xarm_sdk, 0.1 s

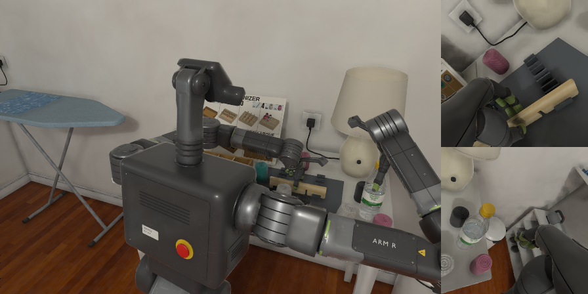R 410 -415 233, 0 0 -100, 86 -50 0, 96, tips 15 -12 123, 21 106 124, 4 106 125, -13 107 122, -28 104 102. L 532 -124 45, 0 0 -100, -99 -14 0, 17, tips 15 -31 124, 23 -62 125, 6 -64 126, -10 -40 66, -21 -39 60. Camera -417 -391 738, 74 47 -48, 52 -85 -4
right.set_servo_cartesian([409.7, -415.2, 232.5, -179.7, 0.0, 59.8])
right.set_gripper_position(850)
right.move_thumb(15.0, -12.0, 123.1)
right.move_index(21.1, 105.6, 124.2)
right.move_middle(4.0, 106.2, 125.3)
right.move_ring(-12.5, 106.7, 121.6)
right.move_little(-28.1, 104.4, 102.2)
left.set_servo_cartesian([531.6, -123.9, 44.9, -180.0, -0.2, -81.9])
left.set_gripper_position(152)
left.move_thumb(15.0, -30.8, 124.4)
left.move_index(23.3, -62.4, 125.4)
left.move_middle(5.9, -63.5, 125.6)
left.move_ring(-9.9, -40.3, 66.3)
left.move_little(-21.3, -39.2, 59.9)

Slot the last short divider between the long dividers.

right.set_servo_cartesian([409.7, -415.1, 232.5, -179.7, 0.0, 59.8])
right.move_thumb(14.9, -11.9, 123.1)
left.set_servo_cartesian([531.3, -123.4, 44.7, -180.0, -0.2, -81.9])
left.set_gripper_position(137)
left.move_thumb(15.1, -32.3, 124.4)
left.move_index(23.3, -60.9, 125.4)
left.move_middle(5.9, -62.0, 125.6)
left.move_ring(-9.9, -40.2, 65.4)
left.move_little(-21.0, -39.2, 59.2)
